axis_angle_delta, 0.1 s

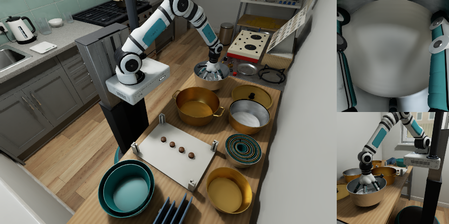R 299 521 59, 0 0 -100, 16 99 0, 158, tips 0 -101 138, 93 -31 144, 57 79 145, -57 79 144, -93 -31 144. Base. Camera 706 -472 835, -43 52 -74, 79 61 -3

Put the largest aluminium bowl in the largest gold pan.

position: 0.0 0.0 3.5; rotation: 0.86 -0.52 0.02 0.1; gripper: 15.8; thumb: 0.0 -1.8 -1.1; index: 2.8 -0.9 -2.4; middle: 1.7 2.3 -2.4; ring: -1.7 2.2 -2.2; little: -2.8 -0.9 -2.5
base: 0.0 0.0 0.0
